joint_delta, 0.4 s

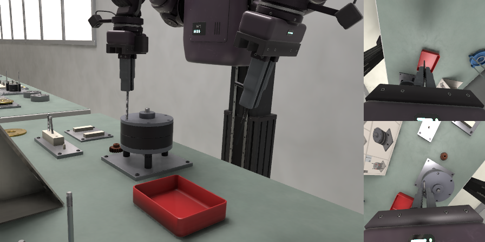R joints 119 -4 -115 85 -66 31 -123, 462 76 203, 1 0 -100, -84 -54 -1, 9. L joints 142 70 -144 91 -80 29 24, 460 428 222, 4 -26 -97, 99 14 0, 5. Torso joints 778. Base. Camera 855 725 293, -64 -74 -22, -76 65 4

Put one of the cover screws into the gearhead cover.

R495499498500503496501491 L500500500500500500500495 B500500500
